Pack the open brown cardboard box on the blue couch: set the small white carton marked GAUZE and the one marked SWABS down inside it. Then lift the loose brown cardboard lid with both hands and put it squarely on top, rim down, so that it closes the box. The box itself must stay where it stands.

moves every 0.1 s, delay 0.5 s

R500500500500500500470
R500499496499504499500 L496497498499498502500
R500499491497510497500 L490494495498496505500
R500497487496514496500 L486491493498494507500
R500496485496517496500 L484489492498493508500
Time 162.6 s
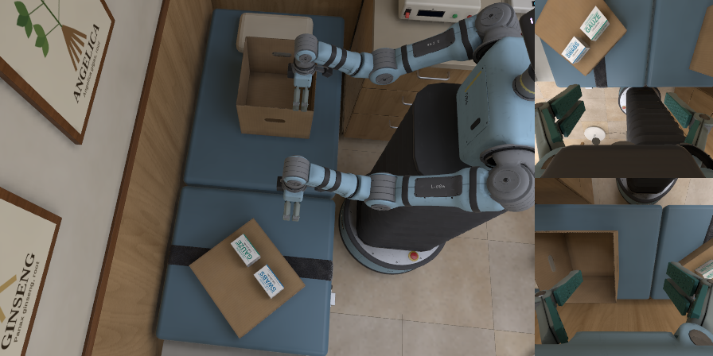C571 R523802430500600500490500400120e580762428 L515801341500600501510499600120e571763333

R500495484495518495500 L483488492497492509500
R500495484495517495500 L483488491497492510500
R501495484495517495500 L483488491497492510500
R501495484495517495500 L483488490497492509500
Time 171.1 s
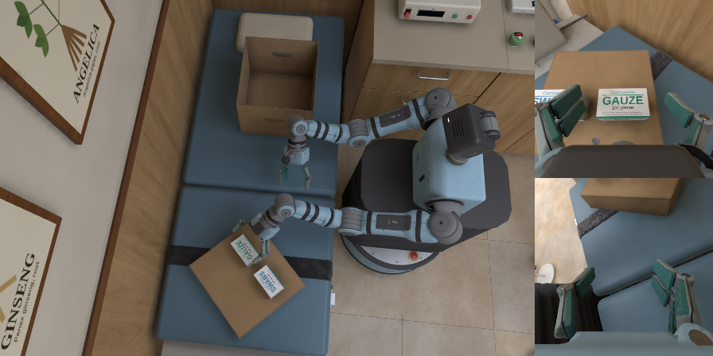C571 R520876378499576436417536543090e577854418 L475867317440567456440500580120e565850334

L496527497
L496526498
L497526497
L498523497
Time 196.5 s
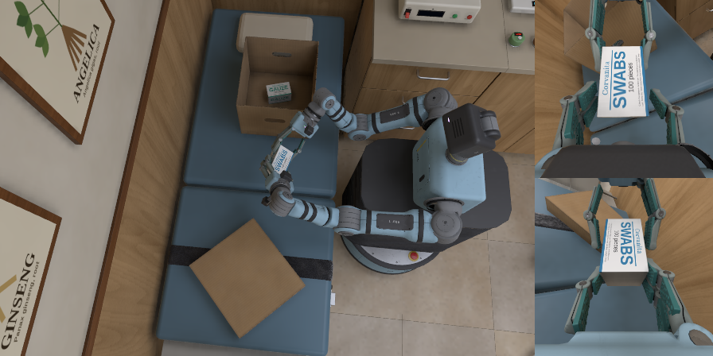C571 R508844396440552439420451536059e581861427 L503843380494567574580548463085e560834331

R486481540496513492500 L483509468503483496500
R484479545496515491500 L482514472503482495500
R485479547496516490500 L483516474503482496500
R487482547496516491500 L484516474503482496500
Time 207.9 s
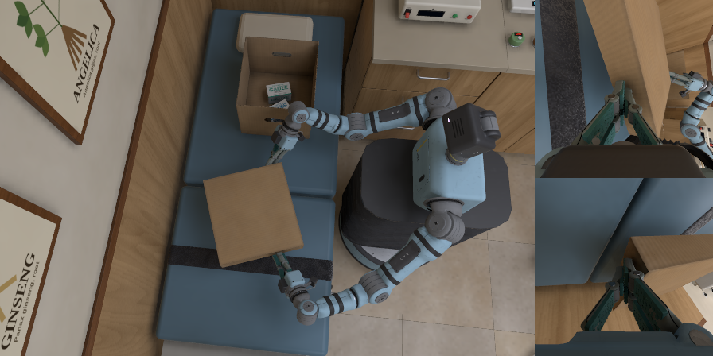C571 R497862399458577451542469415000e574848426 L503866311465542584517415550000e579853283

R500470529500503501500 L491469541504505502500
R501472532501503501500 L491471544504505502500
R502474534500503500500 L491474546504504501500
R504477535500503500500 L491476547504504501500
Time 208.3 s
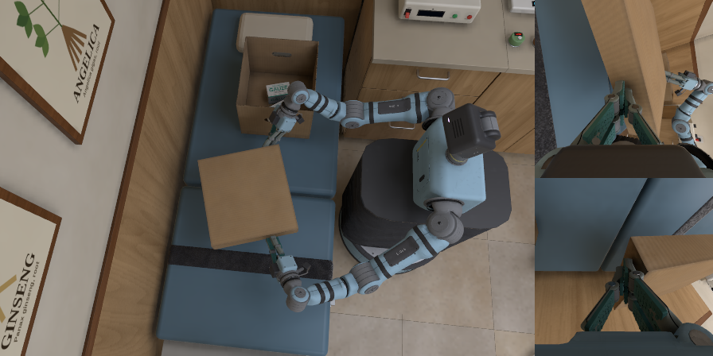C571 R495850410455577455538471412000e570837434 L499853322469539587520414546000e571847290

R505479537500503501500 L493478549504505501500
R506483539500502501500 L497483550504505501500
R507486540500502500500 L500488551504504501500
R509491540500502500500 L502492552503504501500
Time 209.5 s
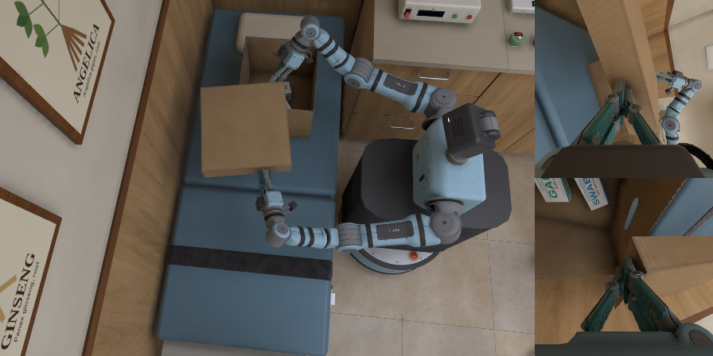C571 R503828464448578465524475406000e577817463 L494832377484526595529409530000e560838322

R521499530500502501500 L515502546504504501500
R520500524500501501500 L515501540504504501500
R518501518500501501500 L514500535503504501500
R517501515500501501500 L515502532503504501500
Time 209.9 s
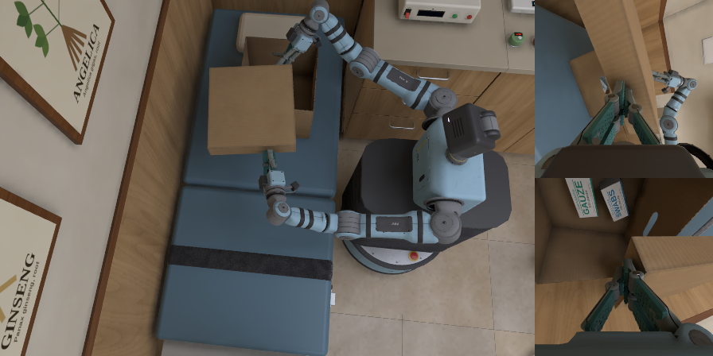C571 R510828480447579468520475405000e582816472 L498832393489523597531408525000e561839332

R516502515500501501500 L516502531503503501500
R516502515500501501500 L516502531504503501500
R516502515500500501500 L515502531504504501500
R516501515500500501500 L515502532504504501500
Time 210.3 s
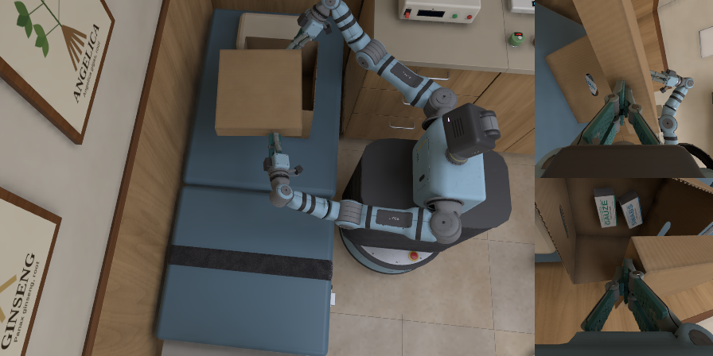C571 R519827494445578472516477404000e589818479 L503833407494518598533408519000e563841340

R515501515500500502500 L516503531503503501500
R516500515501501502500 L516502531503503501500
R516500514 L516502530503503501500
R514500513500500501500 L515502528503503501500
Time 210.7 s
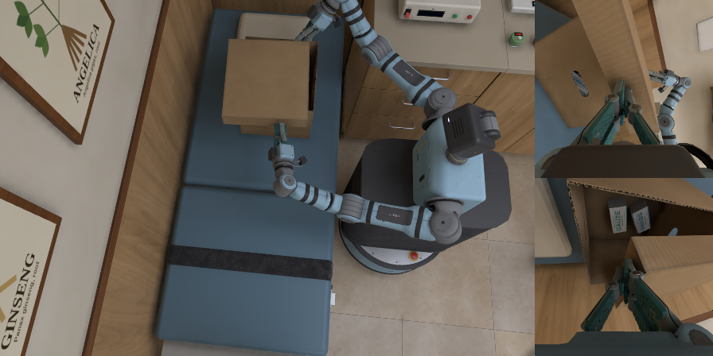C571 R527828503443578475513479403000e595820485 L508834417497514599535407514000e566843346

R511501509500500502500 L512501524503503500500
R505501502 L508500517502502500500
R500501497
hold
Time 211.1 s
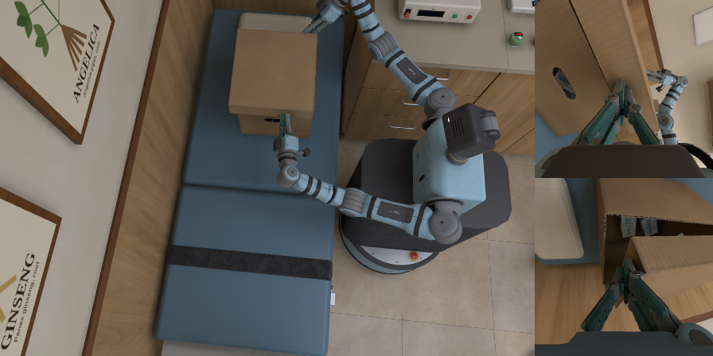C571 R535828512441578479510481402000e601820489 L513836427501510599537408509000e568844351

hold
R498505493498498500500 L504503507501501500500
R498509493497497501500 L505508508502501501500
R497512494 L505511508
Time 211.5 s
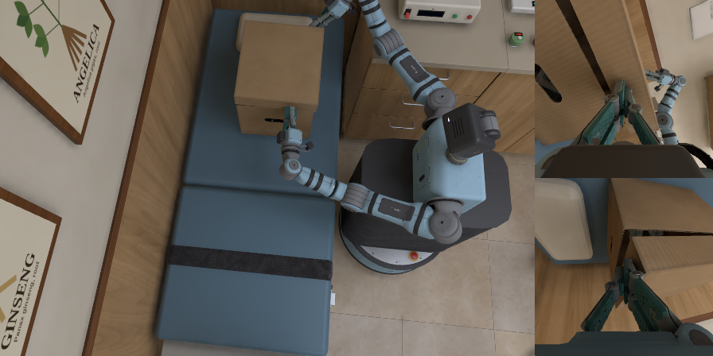C571 R540828517439577481509482402000e604820491 L517837432503508600538408506000e569844353

R498512494498496501500 L505511508502500501500
R498510494498496501500 L504509508
R497508494498497501500 L503505508
R495505497 L501501509499500500500
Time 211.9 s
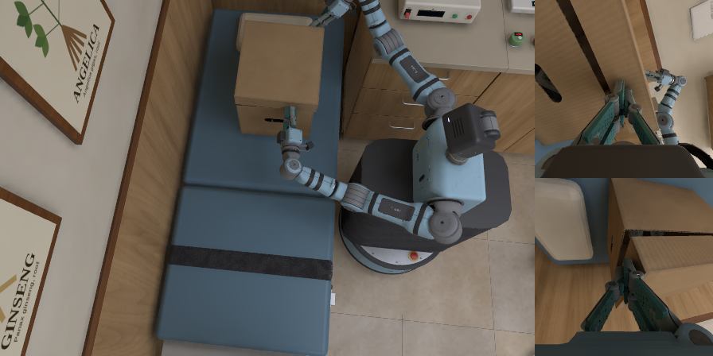C571 R540830517439577480509482402000e605822492 L517839432504507600539408505000e570845353

R493502499499499501500 L499499511498499500500
R492500501 L498499512497499500500
R492500500 L499500512498499500500
R494502499499499500500 L500500510497500499500
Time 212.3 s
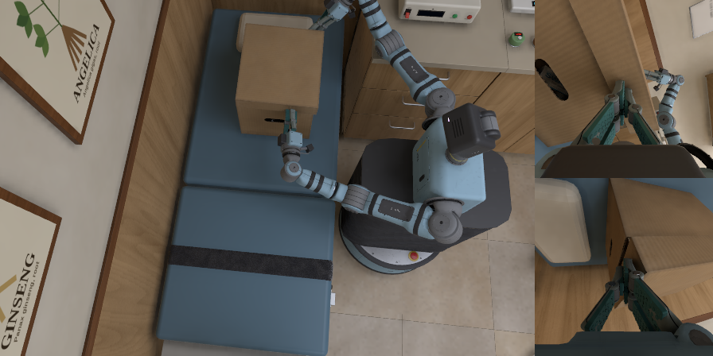C571 R540834517439576477512481403000e606824492 L517843432503506600540408504000e571847353

R495506497499499499500 L501500508497500499500
R495507497498499498500 L501500508496499498500
R495508497497499498500 L502500508496499498500
R496508496497499498500 L502500508496500498500
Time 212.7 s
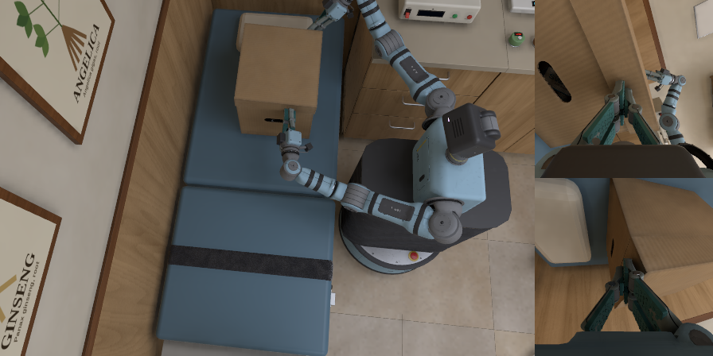C571 R538834519439576477512480403000e604821491 L515843434502509600540408508000e569844354

R497509496497499498500 L502500508497500498500
R497507495497499499500 L503500508497500499500
R497505495497499499500 L503499507498500499500
hold
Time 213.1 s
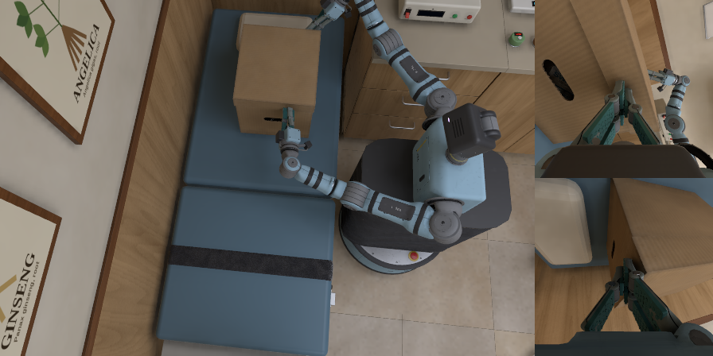C571 R537837520440577476511479403000e602819490 L514844435501516599537408514000e569842355

hold
hold
R497506494 L504505507
R497512494 L503512507500501500500
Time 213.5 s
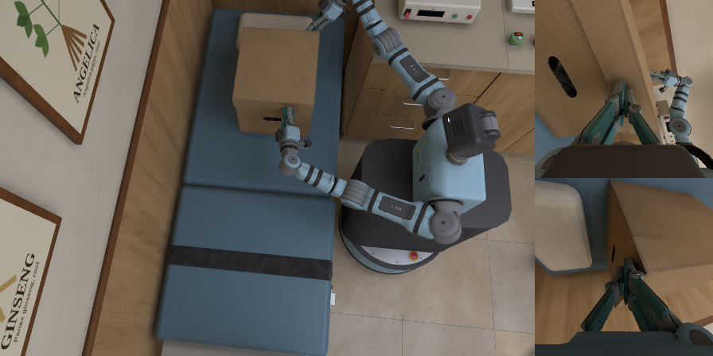C571 R536840521442577475510476403000e602817490 L514844435500520598535408519000e568839355

R498516493 L503516507499500500500
R498517493 L503517507
R498516493 L504515506
R498514493 L504512506
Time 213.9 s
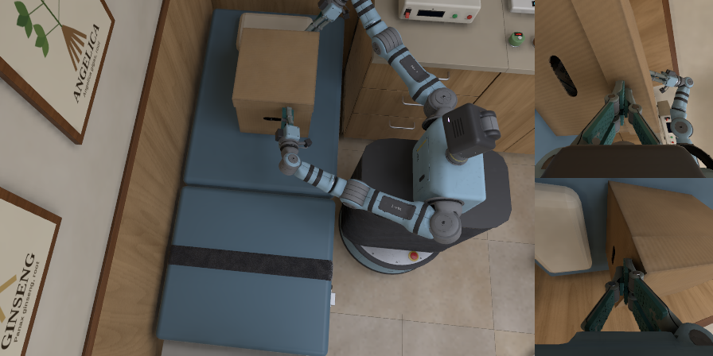C571 R536841521442578475509475404000e602817490 L514845435500521598535408519000e568839355

R498510493 L504509506
R499507494 L505506506499500500500
hold
hold
